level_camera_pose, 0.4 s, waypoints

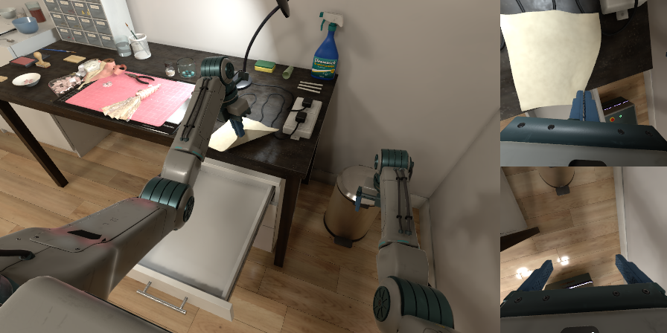R 394 702 473, 14 99 -7, 86 -16 -48, 110. L -33 538 664, 25 97 0, 73 -19 -66, 2. Head 21 46. Camera 1371, 0 72 69, 100 0 0
R598675368514599493586484452110 L492635416525597500573481434002 E500500

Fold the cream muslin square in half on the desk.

L477633420540591506584466457001
